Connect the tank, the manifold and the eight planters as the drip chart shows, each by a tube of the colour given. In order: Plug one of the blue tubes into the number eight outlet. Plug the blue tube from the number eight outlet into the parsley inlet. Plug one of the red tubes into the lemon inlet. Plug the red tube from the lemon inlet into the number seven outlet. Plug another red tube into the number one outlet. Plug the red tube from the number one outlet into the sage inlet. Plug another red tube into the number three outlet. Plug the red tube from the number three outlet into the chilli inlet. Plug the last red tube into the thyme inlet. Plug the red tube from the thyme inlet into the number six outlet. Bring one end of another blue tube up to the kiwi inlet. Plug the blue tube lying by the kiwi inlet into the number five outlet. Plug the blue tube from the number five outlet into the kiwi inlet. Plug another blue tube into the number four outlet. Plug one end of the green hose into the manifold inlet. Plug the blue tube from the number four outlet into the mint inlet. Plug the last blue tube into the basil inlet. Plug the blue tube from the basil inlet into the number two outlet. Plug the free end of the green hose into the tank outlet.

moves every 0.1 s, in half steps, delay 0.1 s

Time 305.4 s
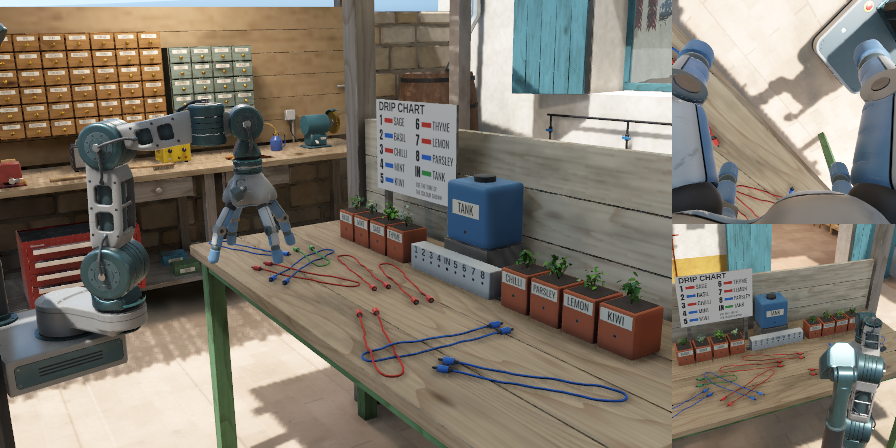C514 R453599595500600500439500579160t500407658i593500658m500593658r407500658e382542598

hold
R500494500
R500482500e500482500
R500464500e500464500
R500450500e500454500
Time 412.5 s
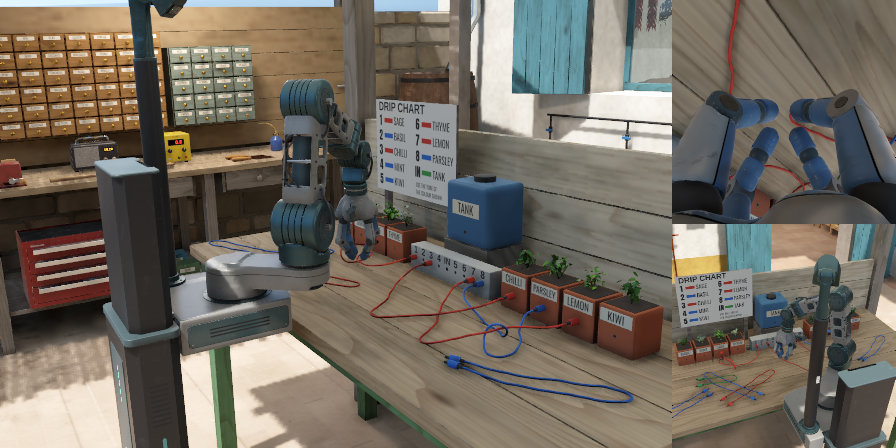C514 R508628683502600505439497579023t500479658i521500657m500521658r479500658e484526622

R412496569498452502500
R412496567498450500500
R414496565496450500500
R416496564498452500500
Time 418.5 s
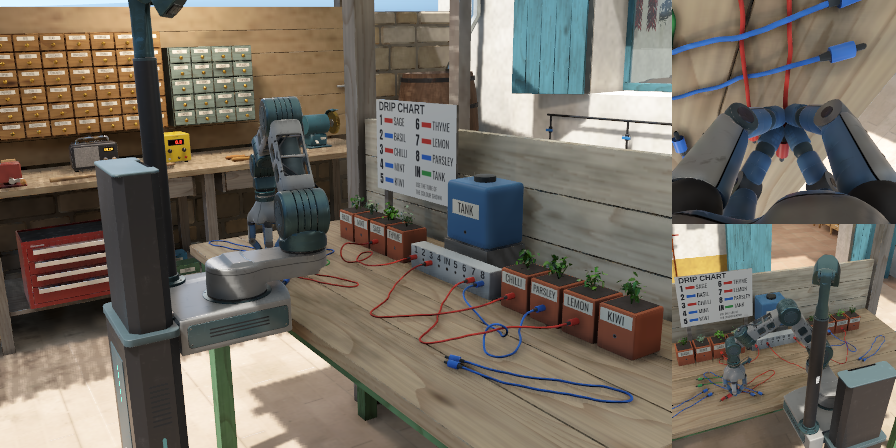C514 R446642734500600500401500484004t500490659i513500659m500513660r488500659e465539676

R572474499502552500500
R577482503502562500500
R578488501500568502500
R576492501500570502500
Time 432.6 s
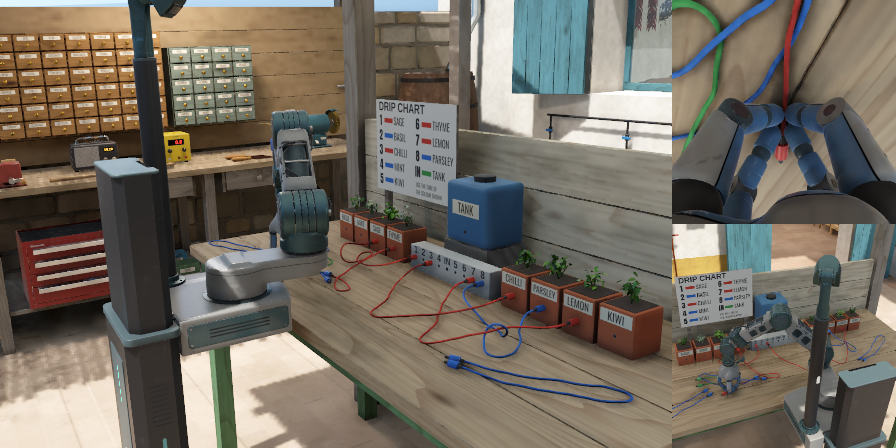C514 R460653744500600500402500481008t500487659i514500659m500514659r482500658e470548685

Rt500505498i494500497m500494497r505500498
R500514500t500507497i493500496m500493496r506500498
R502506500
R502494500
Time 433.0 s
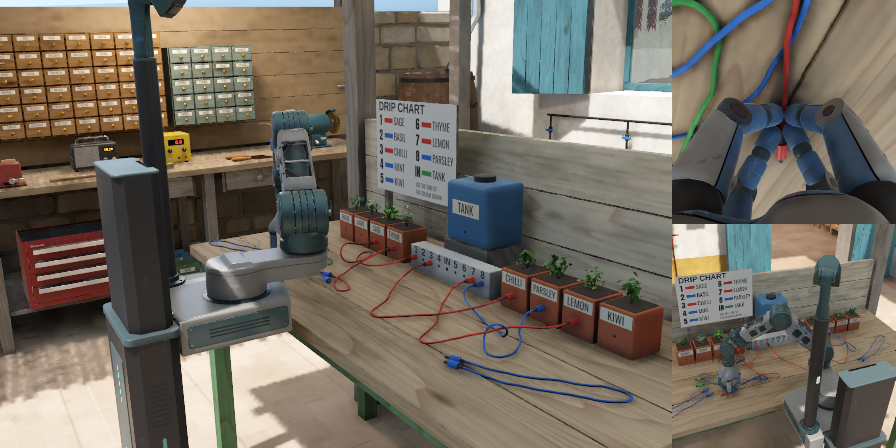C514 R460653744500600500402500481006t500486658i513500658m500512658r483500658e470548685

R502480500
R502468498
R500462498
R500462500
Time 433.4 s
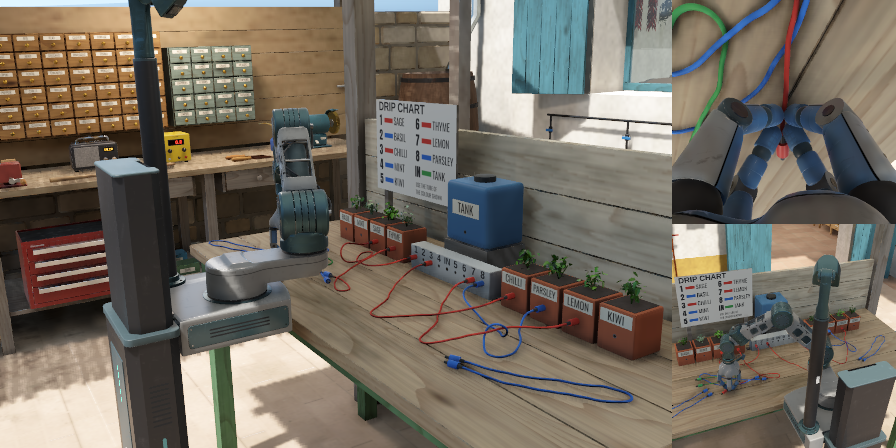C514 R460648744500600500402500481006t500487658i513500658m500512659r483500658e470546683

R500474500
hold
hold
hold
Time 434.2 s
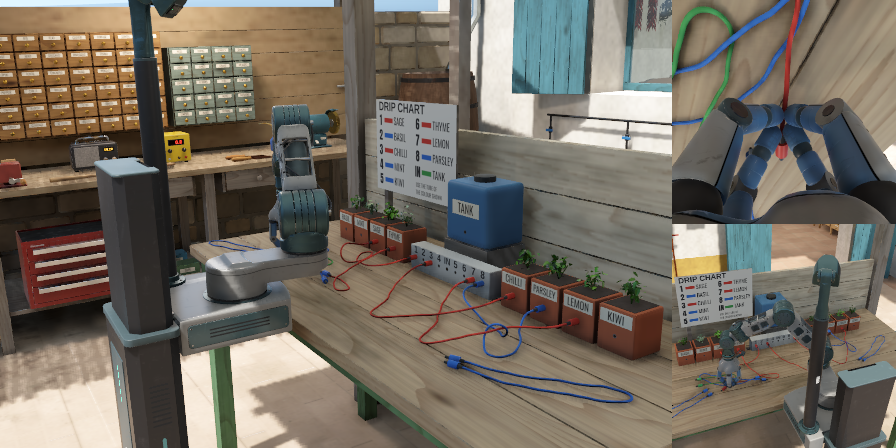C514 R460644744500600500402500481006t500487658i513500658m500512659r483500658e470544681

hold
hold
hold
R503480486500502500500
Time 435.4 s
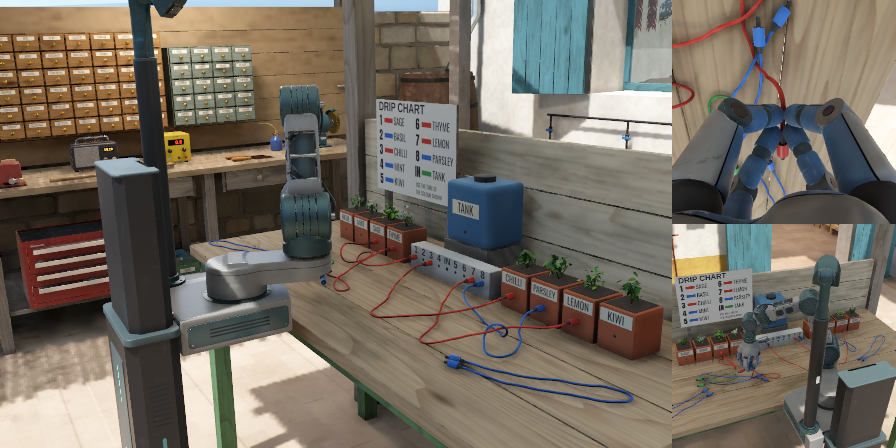C514 R473624720499600503402498521006t500487658i513500658m500512659r483500658e478531654

R561478422502554504500t500507497m500492496
R563486426502554502500
R566492429502554500500r506500497
R570498431502556500500
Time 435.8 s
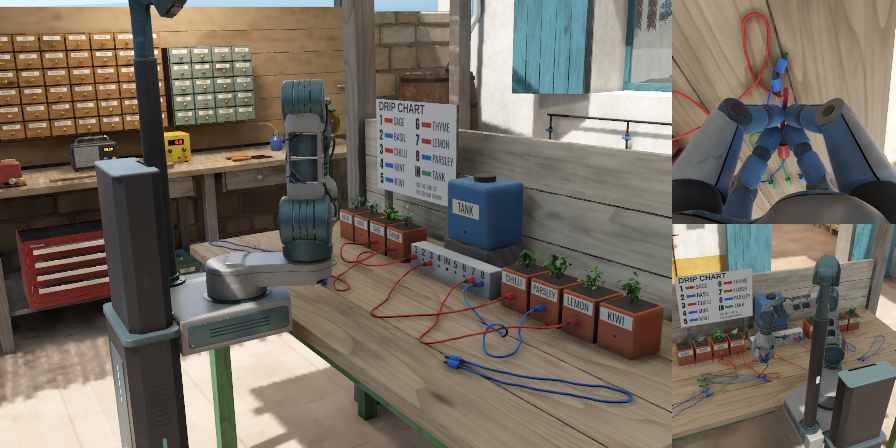C514 R485620706498600507415495553006t500487658i513500658m500512658r484500657e481527635

R572500431502556500500
R572504431502556500500
R572508433504556500500
R574514437504556498500
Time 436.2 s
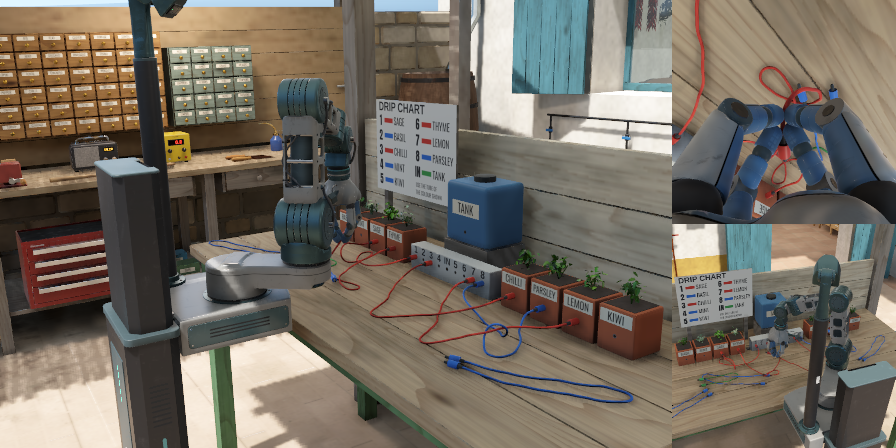C514 R502620689502600509449493585006t500487658i513500658m500512658r484500657e481526621

R579516440502554498500
R581518440502552498500
R581522440502550498500t500506497i493500496m500493496r505500498
R583526444502548496500t500505498i493500497m500494497
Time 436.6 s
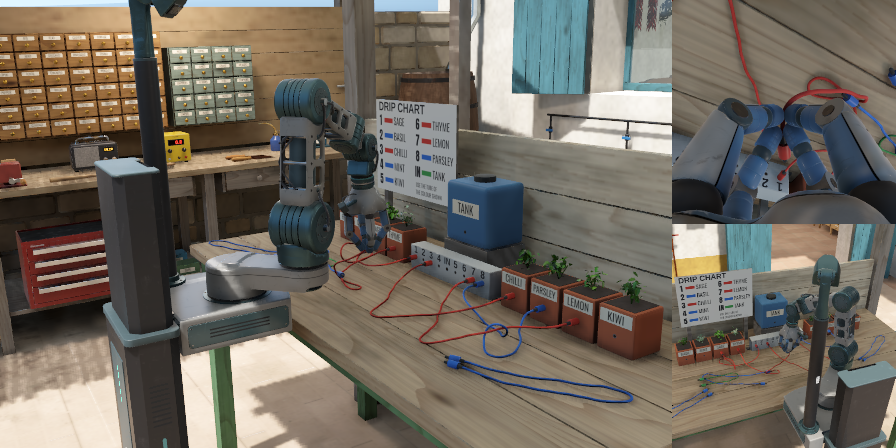C514 R519624676507599510486491599006t500487658i513500658m500512658r484500657e481526615

R586530452502546496500r504500498e526510501
R591538459502542496500e537514510
R593546465502536496500
R595554487502524498500
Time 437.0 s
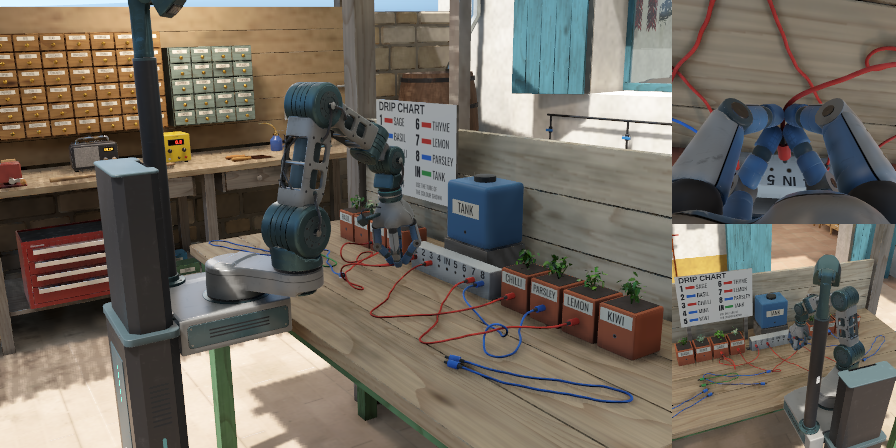C514 R538631666512599508519490598006t500487658i513500659m500512658r484500657e487528616

R593558505502512498500t500506497i493500496m500493496r505500498
R582552518i492500496r506500498
R569542528m500492496
R553528531
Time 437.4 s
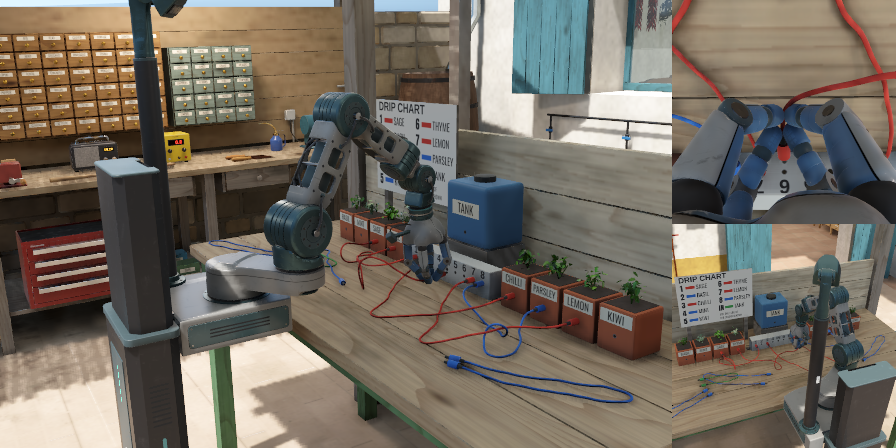C514 R557643667512599507527489596006t500487658i513500658m500512658r484500657e502534625

R539516526
R519504514
R507500505t500505498i493500497m500494497r504500498
hold
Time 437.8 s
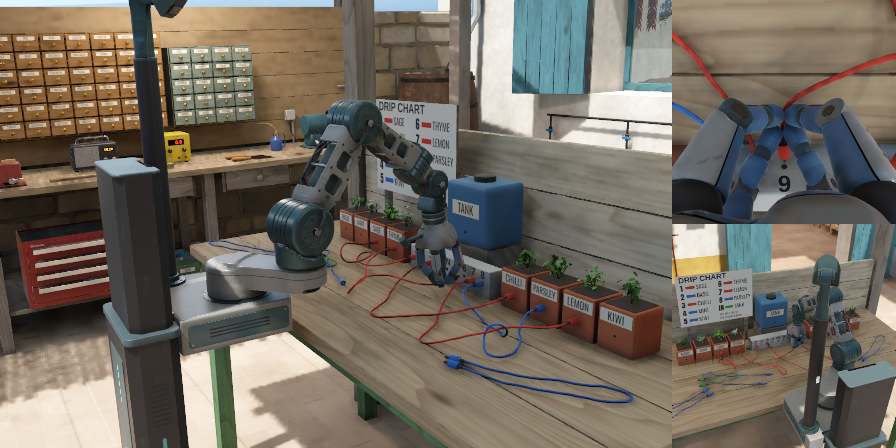C514 R564646671513599507527489596006t500487658i513500658m500512658r484500657e509539631

hold
hold
hold
R506496503495500509500
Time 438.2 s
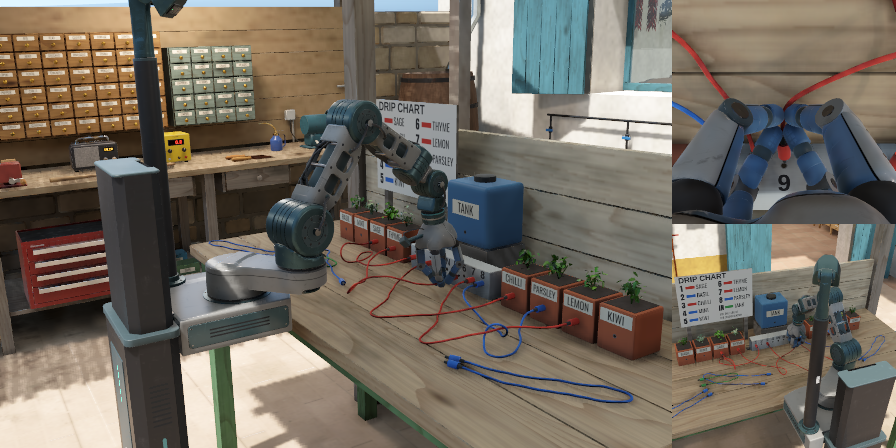C514 R564646671513599508526489596006t500487658i513500659m500512658r484500657e509539631

R513494509491502515500
R515498511493502511500
R511500507498500504500
R509500505
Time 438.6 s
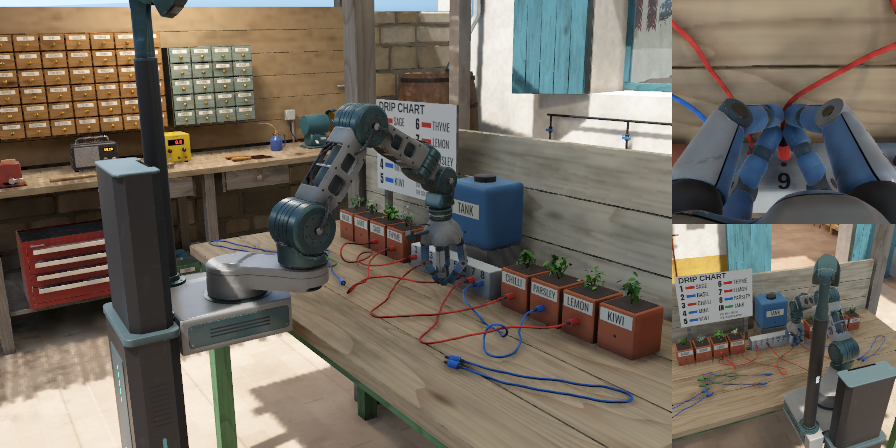C514 R566645672506600503528495596006t500487658i513500659m500512658r484500657e512541634

R508500503
R506500503
hold
R500500500
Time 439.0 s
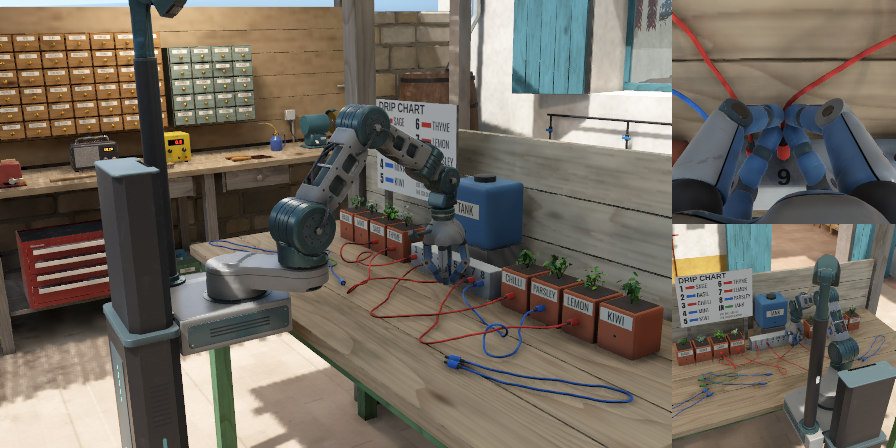C514 R567645673506600504527495596006t500487658i513500659m500512658r484500657e514542635

hold
hold
R504500502t500506497i492500496m500493496r505500498
R508502503m500492496
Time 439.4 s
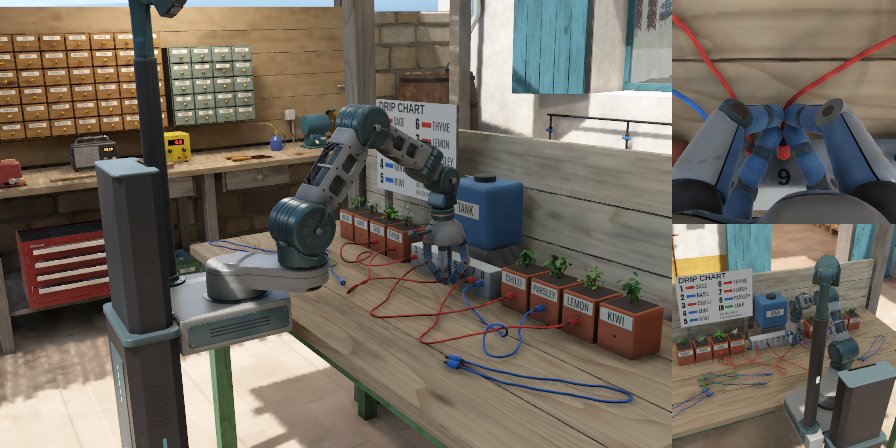C514 R567645673506600504528495596006t500487658i513500659m500512658r484500657e514542635

R511502505t500507497i491500495r506500497
R513500507m500491496r507500497
R515498507t500508496i489500494m500490494r508500496
R515500509t500509496i488500494m500488494r509500496
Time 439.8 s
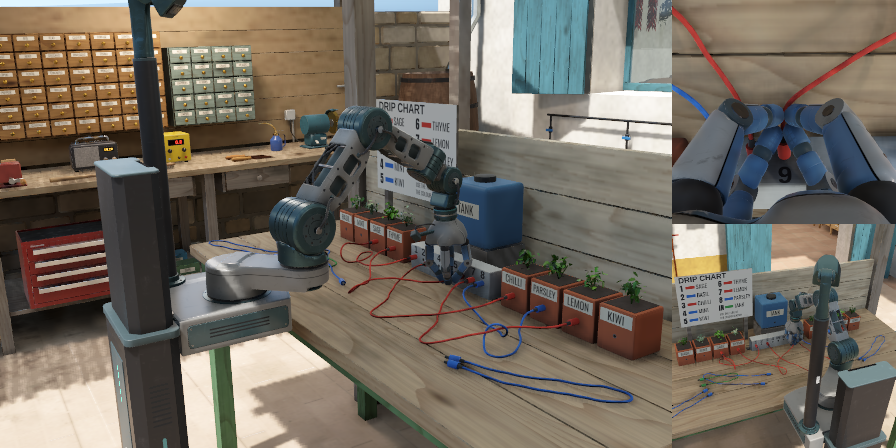C514 R569645674506600503528495596005t500487658i513500658m500511658r485500657e515543636

R515500511t500510495i486500493m500487493r511500495
R517498510t500511494i485500492m500486492r512500494
Ri484500491m500485491r513500493
R511498505t500511494
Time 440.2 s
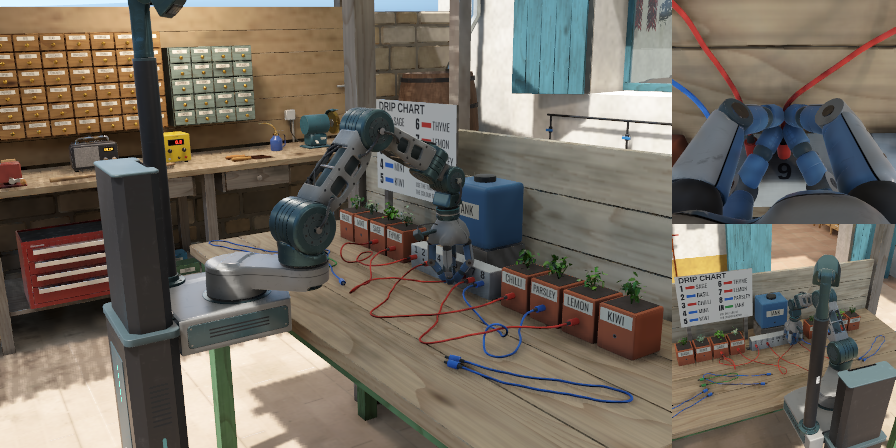C514 R570646675505600503528496596004t500487658i513500658m500511658r485500657e516544637

Rm500485492
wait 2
R504498502t500514493i481500489m500482489r516500491
R498498500t500517490i476500484m500477485r521500487
R498498498t500511493i483500489m500484489r515500491
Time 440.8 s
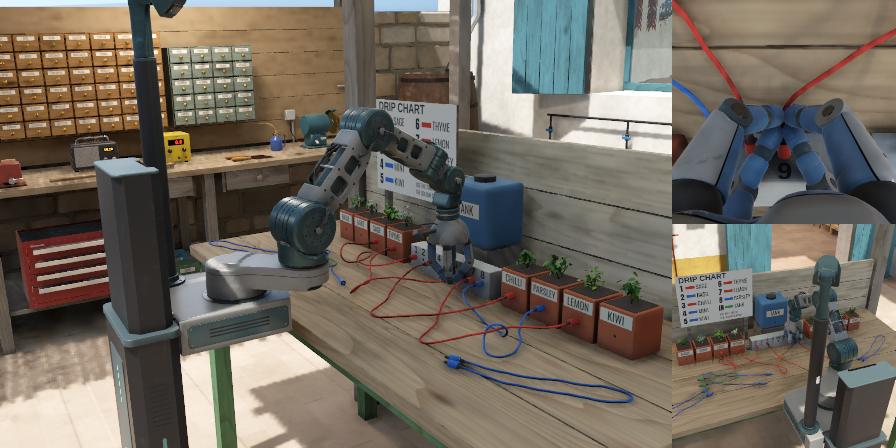C514 R570645675506600503528495596004t500488658i512500658m500511658r486500656e516544637

Rt500500497i498500496m500499496r503500497
Rt500492500i508500500m500509500r494500501
Rt500491501i510500501m500511501r492500502
Rt500491502i510500502m500511502r491500503
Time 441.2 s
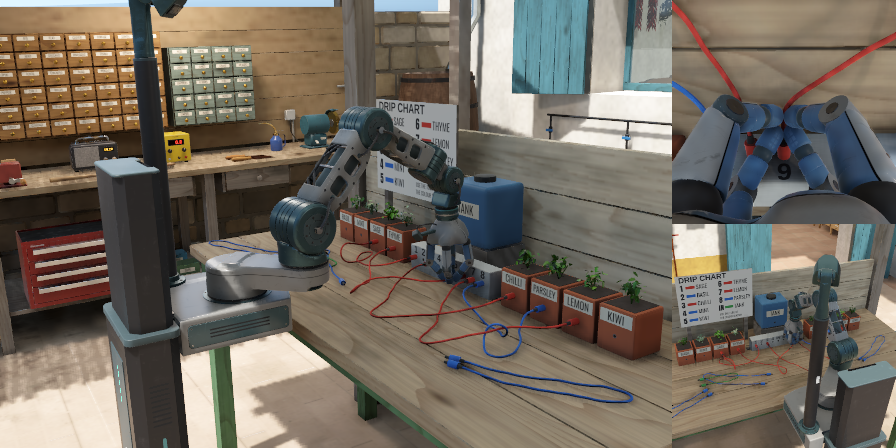C514 R570645674506600504527495596011t500484656i515500656m500514656r485500656e515543636

Ri508500501
Rt500499500i503500500m500502500r499500500
R498498498t500501500i499500500m500499500
R489482489
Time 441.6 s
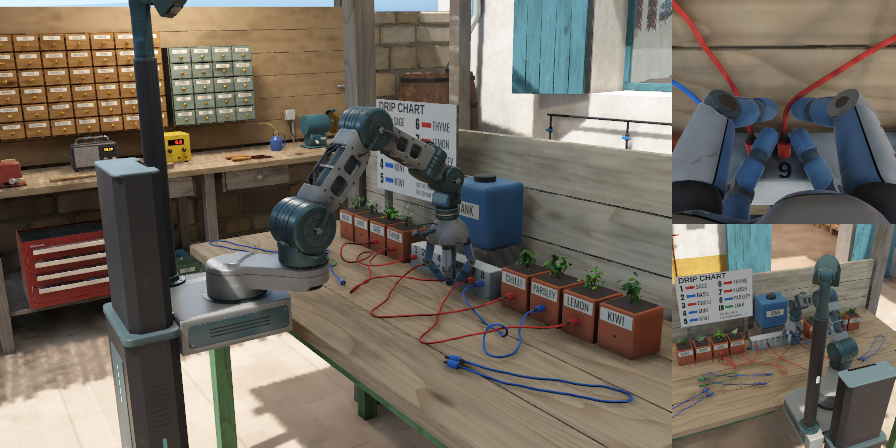C514 R570645674506600504528495596026t500478658i523500657m500522658r478500658e515543636

R479462474
R471454445500504500500
R466458421498510502500
R468468413498534502500
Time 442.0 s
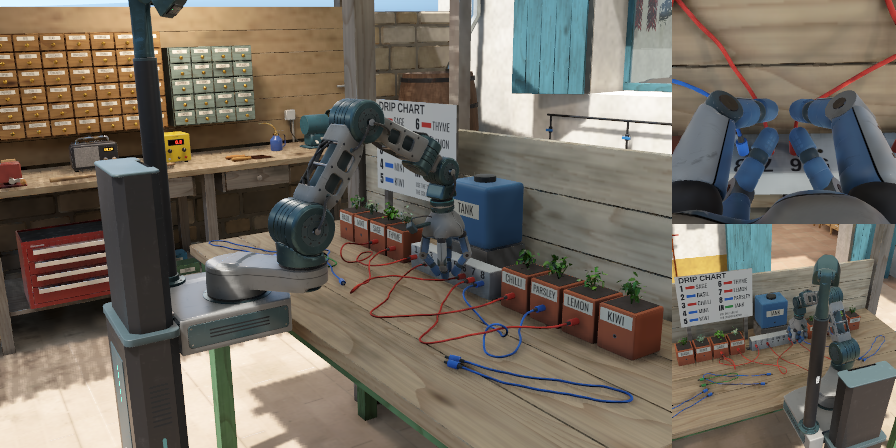C514 R565638666507600504530495595023t500479658i521500658m500521658r479500657e510538630

R474478420500560502500
R481484429500576502500
R487486431498580502500
R488488435498582502500e481492468
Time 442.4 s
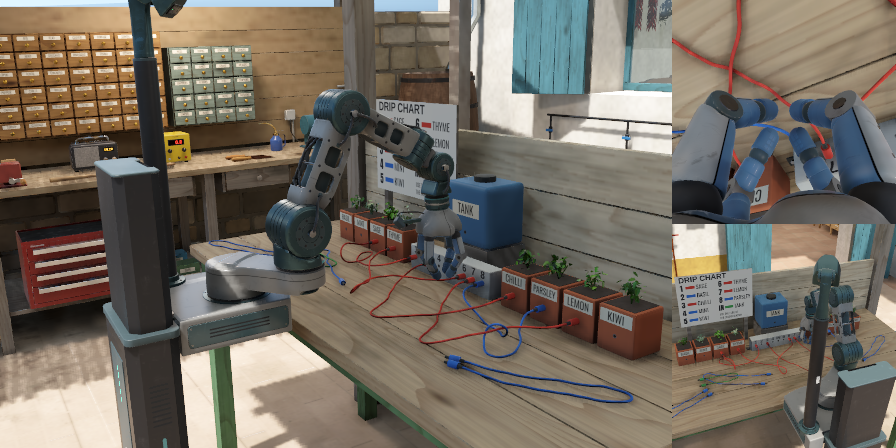C514 R561633651507600501562495578023t500479658i521500658m500521658r479500657e502532619

R488490439500584502500
R490492441500586502500
R493492444500586502500
R493492446500588502500
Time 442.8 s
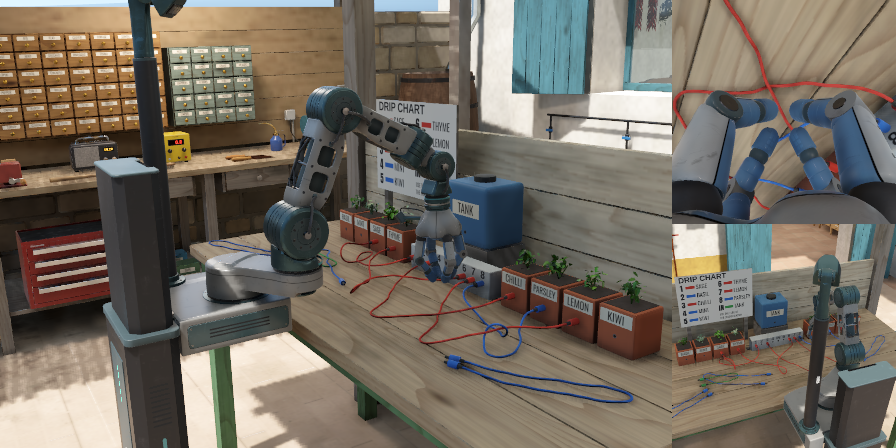C514 R558631636505600497598496519023t500479658i521500658m500521658r479500657e498530613

R491492447502588502500
R491494447502588502500
R493494448500586500500
R493496448500586500500
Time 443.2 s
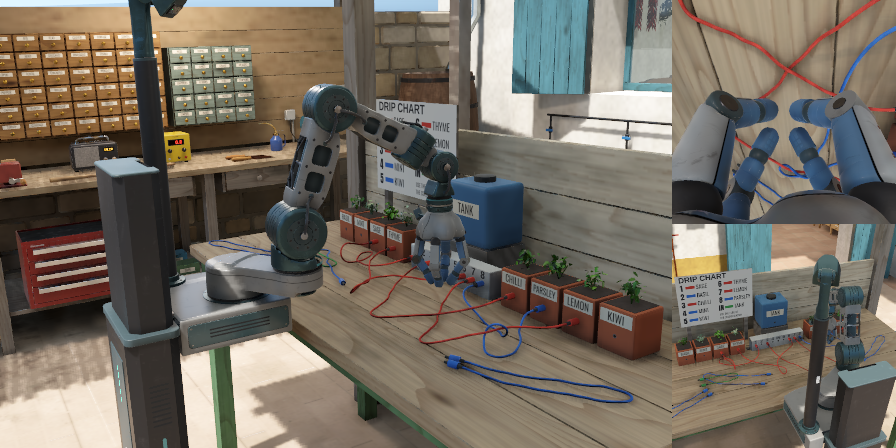C514 R556629624502600496589497455023t500479658i521500658m500521658r479500657e495529609

R493494448502588500500
R495494448502588502500e494500476
R497496448500588500500
R497498446500588500500
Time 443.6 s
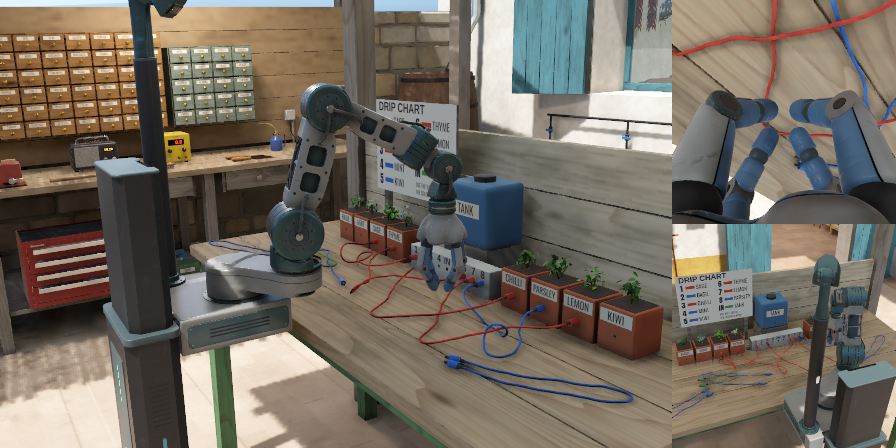C514 R555628613499600497544498410023t500479658i521500658m500521658r479500657e494528605

R495496448502588500500
R495496446502586498500
R495496444500586498500
R497496444500586500500
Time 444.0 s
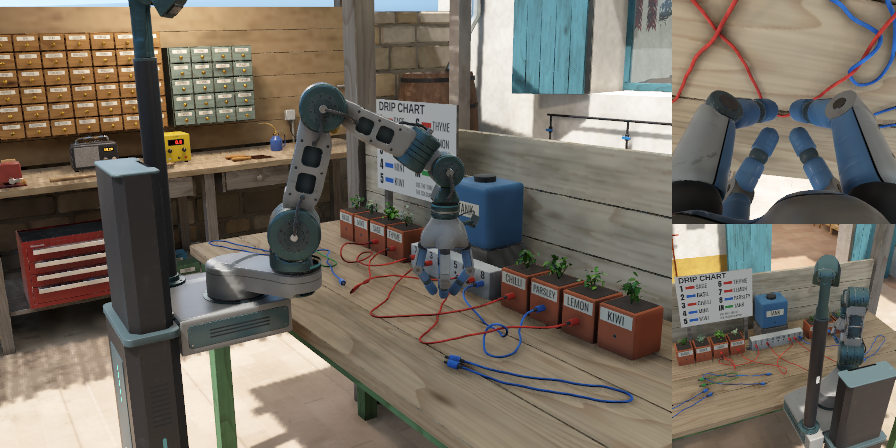C514 R554628602499600499480499402023t500479658i521500658m500521658r479500657e492528602

R497494444500586500500
R496494440500586498500e494500480
R496496438498584498500
R498496434498580498500
